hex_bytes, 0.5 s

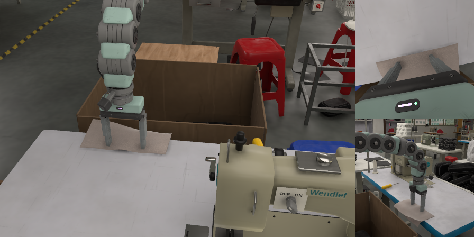R -150 627 825, 0 100 0, -99 0 14, 90. Base. Camera 641, 0 55 83, 100 0 0

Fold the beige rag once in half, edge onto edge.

8008008008008008002DE9A38007FB
